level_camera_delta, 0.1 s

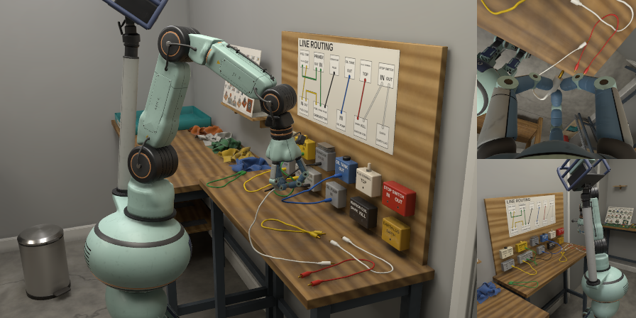R 121 495 1316, 9 100 3, 34 0 -94, 12, tips 0 -15 131, 12 8 131, -11 7 131. Base. Camera 714, -1 29 96, 100 2 0

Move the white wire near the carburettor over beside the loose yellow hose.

R490533517498500504488t500508495i497495497m505493494 B500500500
